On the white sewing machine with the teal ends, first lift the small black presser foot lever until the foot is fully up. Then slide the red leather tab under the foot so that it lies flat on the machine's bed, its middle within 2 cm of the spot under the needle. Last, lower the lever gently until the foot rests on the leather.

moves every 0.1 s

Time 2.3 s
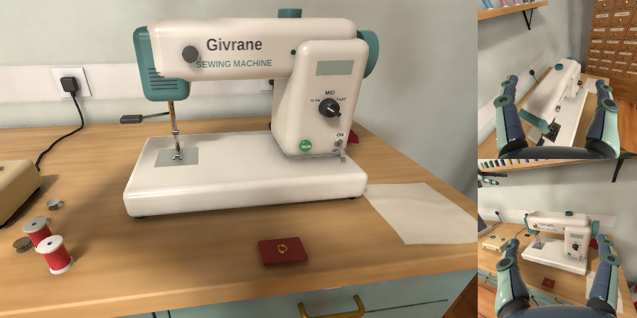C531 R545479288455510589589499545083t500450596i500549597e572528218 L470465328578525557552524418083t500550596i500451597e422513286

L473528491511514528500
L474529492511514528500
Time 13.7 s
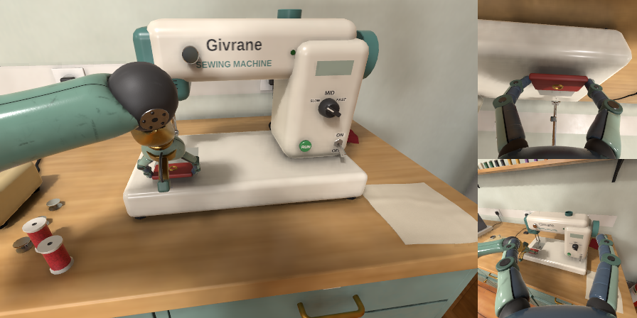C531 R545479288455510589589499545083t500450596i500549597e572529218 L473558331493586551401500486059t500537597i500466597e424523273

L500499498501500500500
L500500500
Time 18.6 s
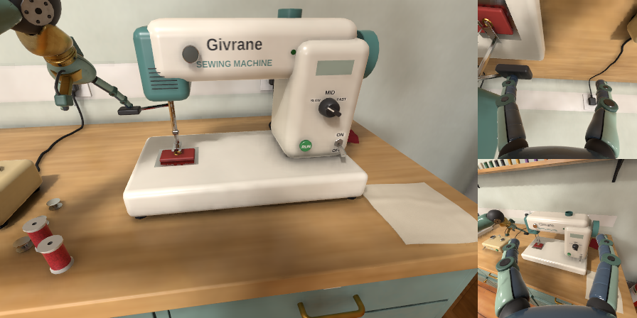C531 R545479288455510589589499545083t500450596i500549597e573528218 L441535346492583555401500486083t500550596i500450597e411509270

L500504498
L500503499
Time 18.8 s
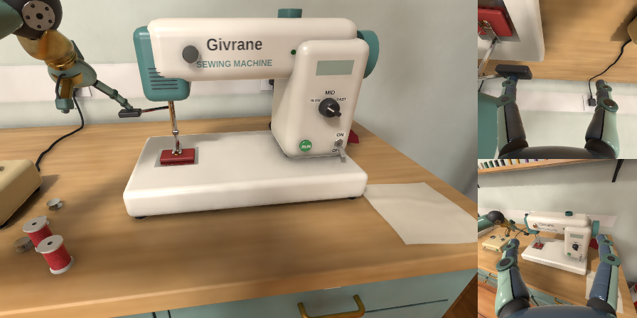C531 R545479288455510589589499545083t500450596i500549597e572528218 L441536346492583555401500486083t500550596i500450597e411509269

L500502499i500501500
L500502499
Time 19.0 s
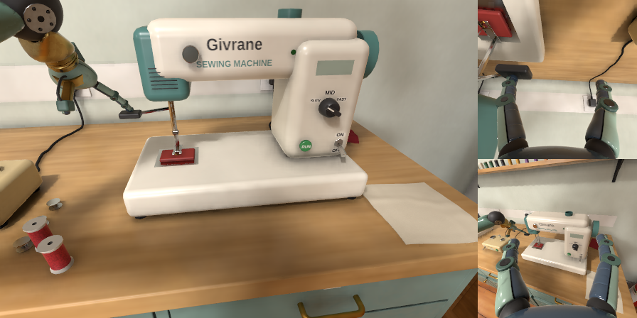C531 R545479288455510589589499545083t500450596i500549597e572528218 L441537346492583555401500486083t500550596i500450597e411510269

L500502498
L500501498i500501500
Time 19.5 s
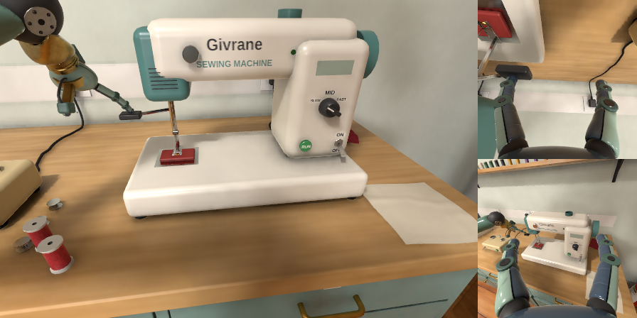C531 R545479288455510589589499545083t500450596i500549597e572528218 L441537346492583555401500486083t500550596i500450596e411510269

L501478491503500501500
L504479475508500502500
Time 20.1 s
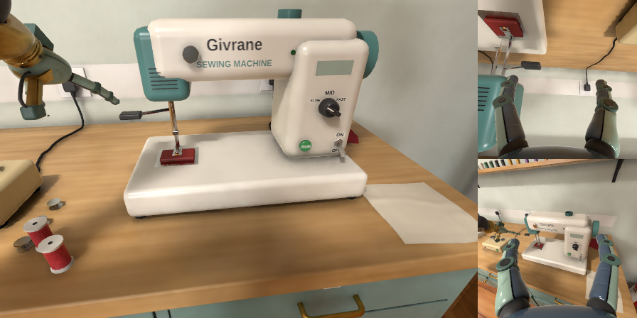C531 R545479288455510589589499545083t500450596i500549597e572528219 L443529331490571570401500486083t500550596i500451597e411514252

hold
hold
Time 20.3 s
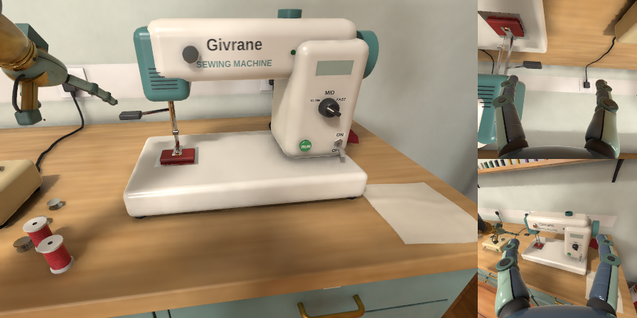C531 R545479289455510589589499545083t500450596i500549597e572528219 L443529330490569571401500486083t500550596i500451597e411514250

L500500499
hold
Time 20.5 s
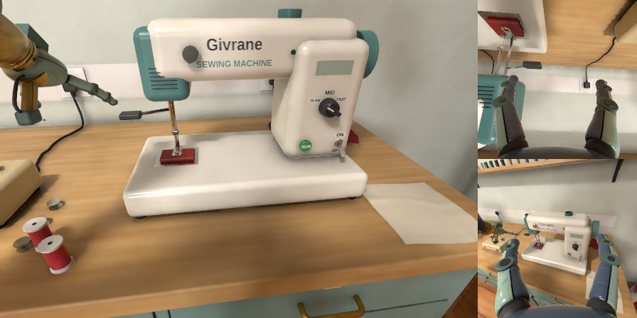C531 R545479289455510589589499545083t500450596i500549597e572528218 L443529330490570571401500486083t500550596i500451597e411514250

hold
hold
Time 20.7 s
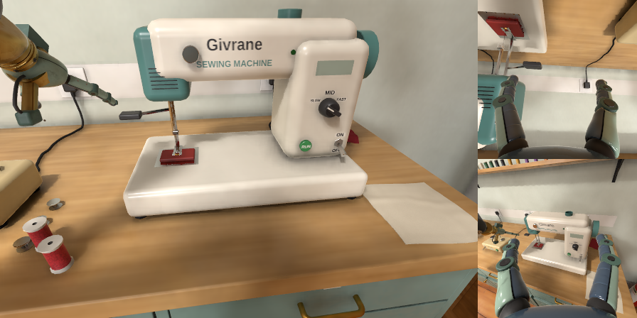C531 R545479289455510589589499545083t500450596i500549597e572528218 L443529330490570571401500486083t500550596i500451597e411514250

hold
hold
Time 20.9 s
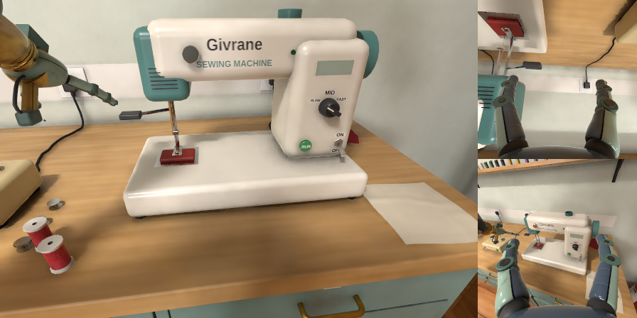C531 R545479289455510589589499545083t500450596i500549597e572528218 L443529330490570571401500486083t500550596i500451597e411514250

hold
hold
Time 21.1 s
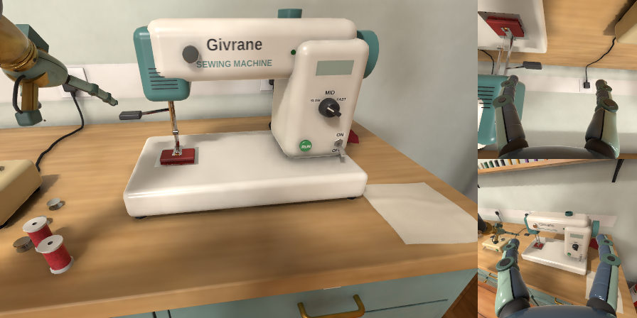C531 R545479289455510589589499545083t500450596i500549597e572528218 L443529330490570571401500486083t500550596i500451597e411514250

done
